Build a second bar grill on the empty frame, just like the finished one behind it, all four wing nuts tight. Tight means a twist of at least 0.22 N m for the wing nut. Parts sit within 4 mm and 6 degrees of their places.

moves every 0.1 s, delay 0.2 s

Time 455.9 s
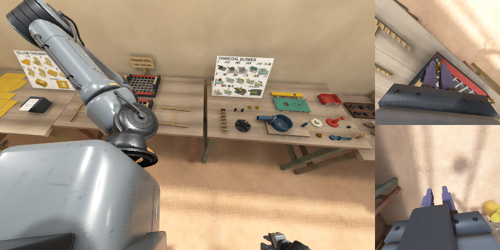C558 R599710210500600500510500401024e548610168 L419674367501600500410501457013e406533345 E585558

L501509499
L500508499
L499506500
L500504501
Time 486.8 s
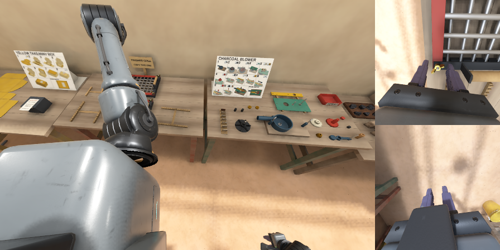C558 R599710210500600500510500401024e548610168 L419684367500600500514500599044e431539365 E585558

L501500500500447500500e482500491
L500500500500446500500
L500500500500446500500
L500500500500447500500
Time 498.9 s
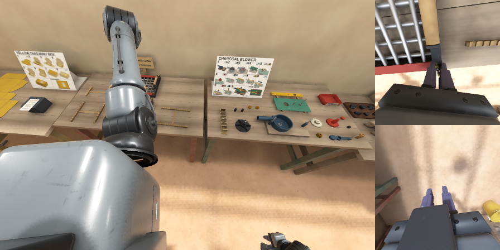C558 R599710210500600500510500401024e548610168 L419684368500600500593500463013e443543370 E585558

L501500500500506499500
L501500500500506499500
L501499500500506500500
L501499500500506500500
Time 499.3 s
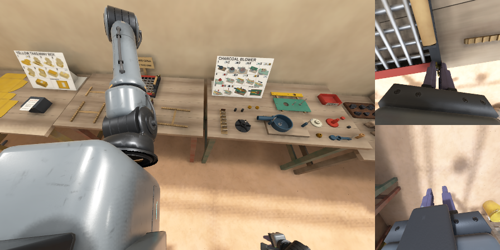C558 R599710210500600500510500401024e548610168 L419684368500600500590500456013e444543370 E585558

L501499500500506499500
L501499500500507499500
L501499500500507500500
L500500500500497500500
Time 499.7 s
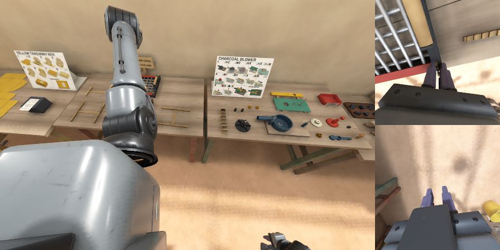C558 R599710210500600500510500401024e548610168 L419684368499600500587500450013e444543370 E585558

L500500500500495500500
hold
hold
hold
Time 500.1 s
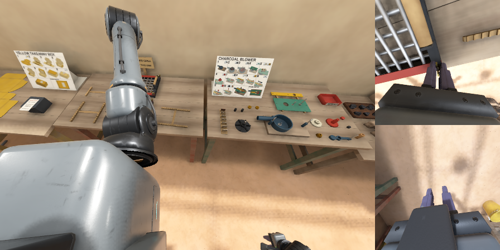C558 R599710210500600500510500401024e548610168 L419684368499600500586500450013e444543370 E585558

L500500500500501500500
L500500500500503500500
L500500500500504500500
L500500500500505500500
L500500500500506500500
L500500500500506500500
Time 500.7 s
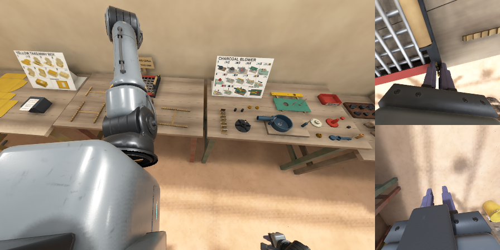C558 R599710210500600500510500401024e548610168 L419684368499600500585500447013e445543371 E585558

hold
L500500500500503500500
L500500500500503500500
L500500500500503500500
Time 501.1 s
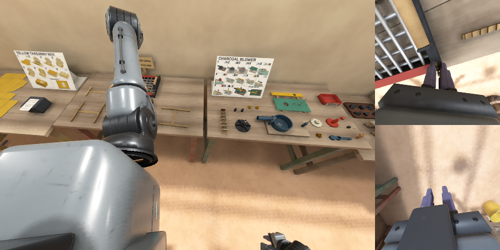C558 R599710210500600500510500401024e548610168 L419684368499600500582500443013e445543371 E585558

L500500500500503500500
L500500500500503500500
L500500500500503500500
hold
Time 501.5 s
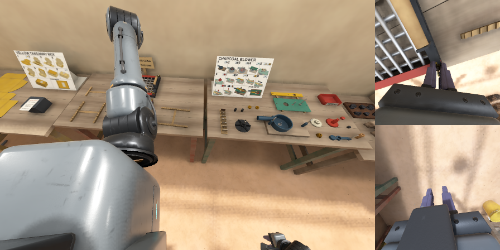C558 R599710210500600500510500401024e548610168 L419684368499600500581500441013e445543371 E585558

L500500500500503500500
hold
L500500500500503500500
hold
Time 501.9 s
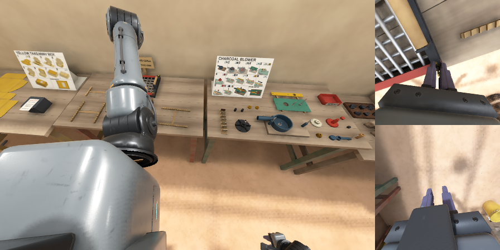C558 R599710210500600500510500401024e548610168 L419684368499600500579500439013e445543371 E585558

hold
hold
hold
L500500500500502500527
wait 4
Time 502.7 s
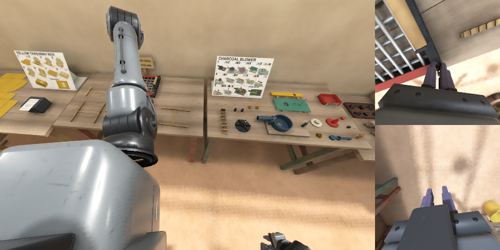C558 R599710210500600500510500401024e548610168 L419684368499600500578500438013e445543371 E585558

hold
hold
hold
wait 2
L500498500
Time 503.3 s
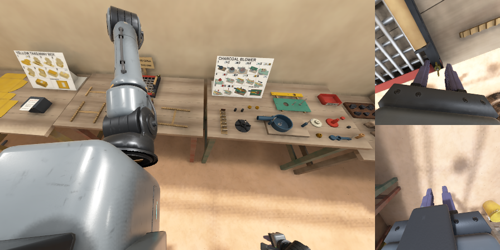C558 R599710210500600500510500401024e548610168 L419684368499600500578500437040e445543371 E585558

L500493501
L500486501500500500505
L500477500
L502471499500500500510
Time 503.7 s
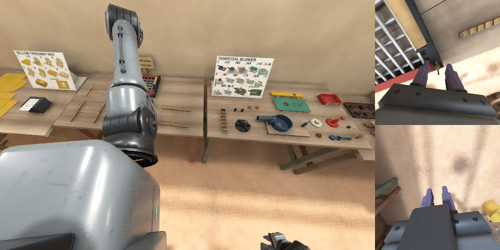C558 R599710210500600500510500401024e548610168 L419683368499600500578500437040e445542370 E585558

L506467500
L508469501500503500500
L509476501499510499500
L511481502499515499503
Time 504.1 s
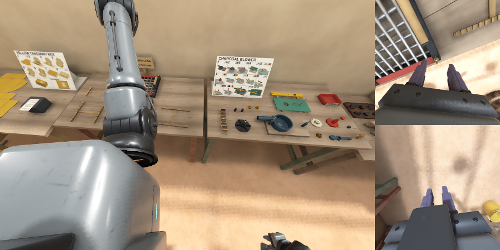C558 R599710210500600500510500401024e548610168 L421669368499600500577501436050e446530366 E585558

L513482502500517500500
L514483501500517500500e508482489
L515485501500517500500
L516486502500517500503
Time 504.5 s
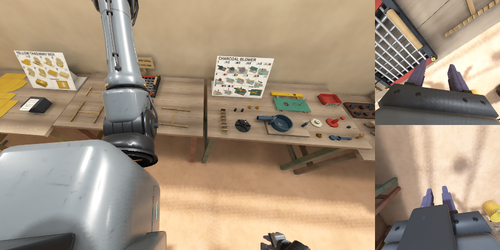C558 R599710210500600500510500401024e548610168 L426660368499600500561500421053e450520361 E585558

L516485502500516500500
L516485502500516499500
L516486502499517499500
L516486503499517500503
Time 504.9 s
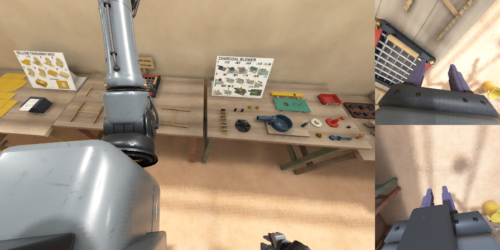C558 R599710210500600500510500401024e548610168 L433653369500600500539500408056e455513356 E585558

L516484503500517500500
L516485502500515500500
L513486501500513500500
L510489501500511500500
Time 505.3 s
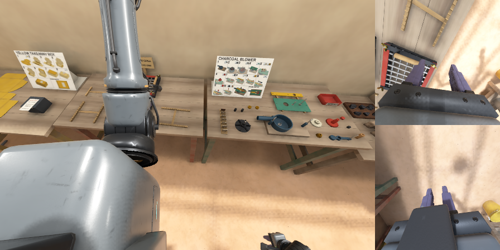C558 R599710210500600500510500401024e548610168 L440647370500600500514500401059e461507351 E585558

L507493501500507500500
L504497500500504500504
L502499500
hold
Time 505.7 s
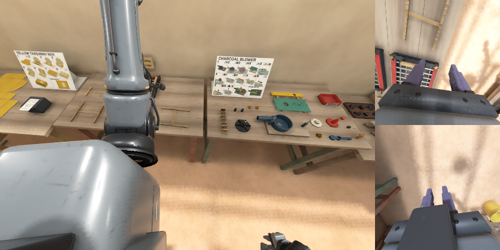C558 R599710210500600500510500401024e548610168 L444643371500600500500500400059e465503347 E585558

hold
L500500500500500499504
L500500500500500499497
hold
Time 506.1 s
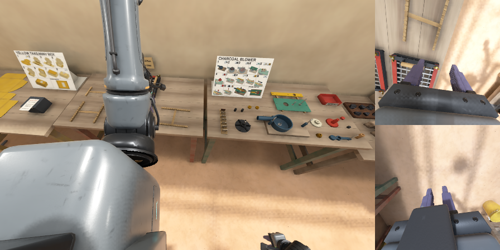C558 R599710210500600500510500401024e548610168 L444642371500600500499500400063e465503347 E585558

hold
L500500500500500500507
hold
hold
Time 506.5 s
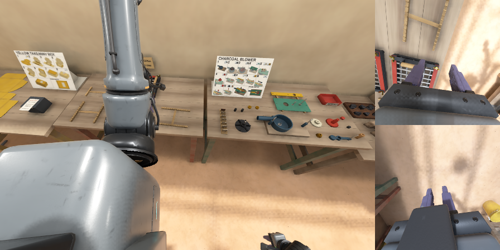C558 R599710210500600500510500401024e548610168 L444642371500600500499500400060e464503347 E585558

hold
hold
hold
hold
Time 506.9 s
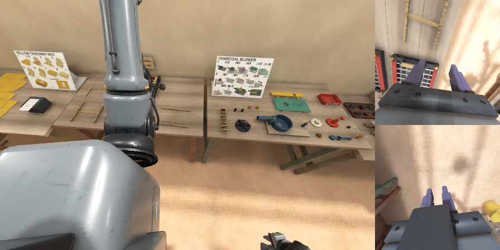C558 R599710210500600500510500401024e548610168 L444642371500600500499500400060e464503347 E585558

hold
hold
hold
hold
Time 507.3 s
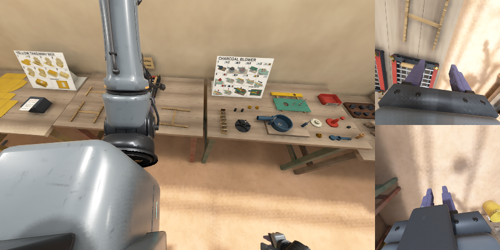C558 R599710210500600500510500401024e548610168 L444642371500600500499500400060e464503347 E585558

done
